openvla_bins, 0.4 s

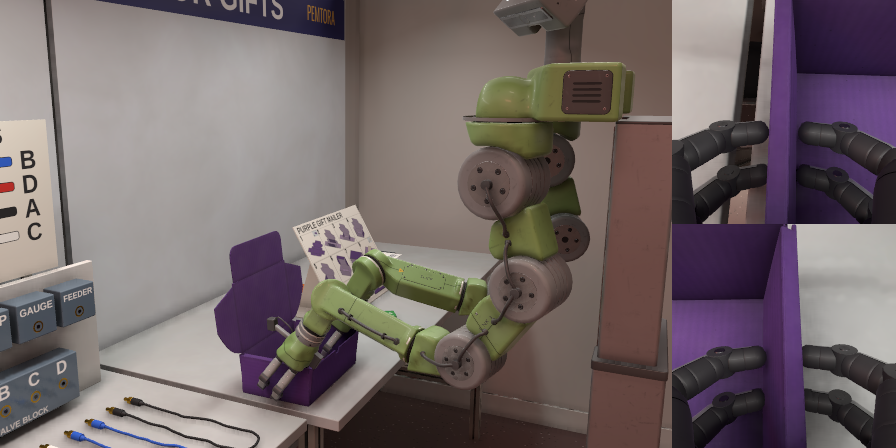R -32 303 1599, -46 79 41, 42 -21 88, 21, tips 19 -19 130, 18 18 130, -18 18 130, -18 -22 131. L -129 348 1390, -48 79 38, 41 -18 89, 20, tips 19 17 130, 18 -19 130, -18 -18 130, -18 18 131. Base. Camera 635, 0 -98 -20

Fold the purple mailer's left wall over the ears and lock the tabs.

130 126 132 130 130 129 44 128 128 128 128 128 128 128 128 129 128 130 128 128 128 128 128 128 128 21 128 127 128 128 131 128 128 132 128 128 129 127 128 128 128
